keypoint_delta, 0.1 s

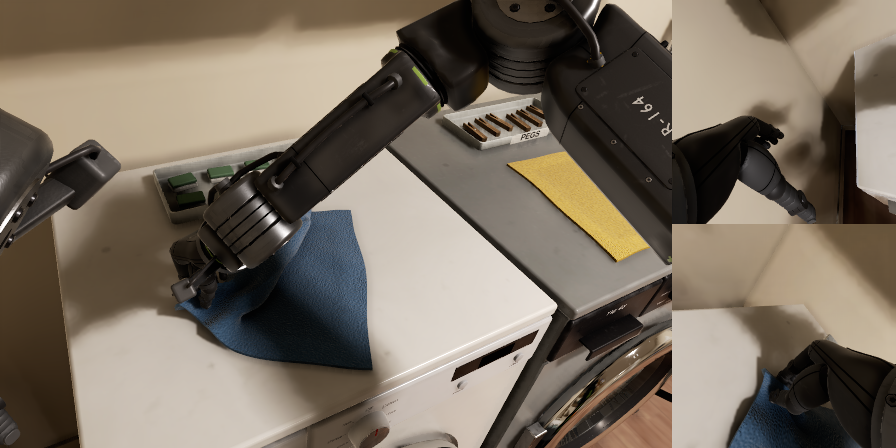R -136 458 406, -1 100 1, -73 -1 69, 2, tips 13 28 105, 18 44 106, 4 42 106, -11 40 103, -23 40 92. L -205 254 142, 0 100 0, 96 0 -30, 81, tips 13 10 103, 18 -89 104, 3 -90 105, -11 -90 102, -24 -88 86. Camera 485, 5 63 77, 100 -7 0

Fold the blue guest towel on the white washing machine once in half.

R518459497485501507489499498t502524490i499484493m500493496r500499499l500500500 L501499500500501500500501500
